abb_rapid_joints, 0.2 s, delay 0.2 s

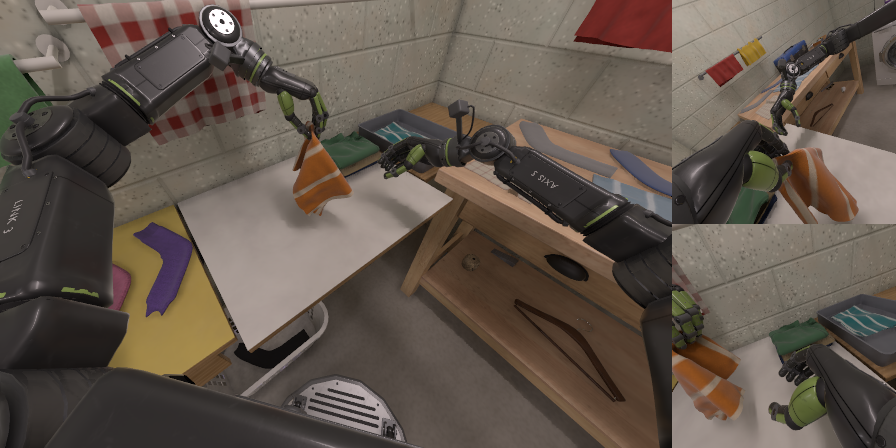R joints 81 32 -77 75 -71 41 -148, 605 -5 164, -23 75 -62, 96 28 -1, 40, tips 15 20 124, 21 74 125, 4 74 125, -12 74 122, -27 76 109. L joints 101 41 -83 62 133 -79 -47, 562 175 254, -7 -24 -97, -29 93 -21, 0, tips 17 -46 121, 20 -61 125, 4 -60 124, -12 -64 121, -27 -59 110. Torso joints 348. Base. Head 12 48. Camera 101 17 495, 65 14 -74, 21 -98 0
T_ROB_R: MoveAbsJ [81.2,31.7,-76.9,74.8,-71.2,41.2,-148.1], vmax, fine, tool0;
T_ROB_R: g_MoveTo 39.6;
T_ROB_R: Set_thumb [14.6,19.7,124.3];
T_ROB_R: Set_index [20.9,74.1,125.3];
T_ROB_R: Set_middle [3.9,74.4,125.4];
T_ROB_R: Set_ring [-12.3,74.4,121.6];
T_ROB_R: Set_little [-27.3,76.5,109.3];
T_ROB_L: MoveAbsJ [101.2,40.5,-83.4,61.9,133.1,-78.6,-47.1], vmax, fine, tool0;
T_ROB_L: g_MoveTo 0.0;
T_ROB_L: Set_thumb [17.2,-45.7,121.0];
T_ROB_L: Set_index [20.4,-61.2,125.1];
T_ROB_L: Set_middle [3.7,-60.1,124.2];
T_ROB_L: Set_ring [-12.0,-63.8,120.5];
T_ROB_L: Set_little [-27.1,-58.5,109.6];
Set_torso [348.1];
Set_base [0.0,0.0,0.0];
Set_head [12.0,47.9];

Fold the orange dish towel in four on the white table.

T_ROB_R: MoveAbsJ [78.8,26.0,-71.3,64.0,-63.3,48.4,-160.8], vmax, fine, tool0;
T_ROB_R: Set_thumb [14.7,20.1,124.4];
T_ROB_R: Set_middle [4.0,74.0,125.4];
T_ROB_R: Set_ring [-12.3,73.8,121.5];
T_ROB_R: Set_little [-27.4,76.2,109.3];
T_ROB_L: MoveAbsJ [102.8,39.1,-81.9,59.4,134.3,-84.5,-49.4], vmax, fine, tool0;
T_ROB_L: Set_thumb [17.8,-56.7,116.0];
T_ROB_L: Set_index [19.9,-49.7,120.9];
T_ROB_L: Set_middle [3.9,-56.1,122.5];
T_ROB_L: Set_ring [-12.0,-63.7,120.5];
T_ROB_L: Set_little [-27.0,-58.5,109.6];
Set_base [0.1,0.1,0.0];
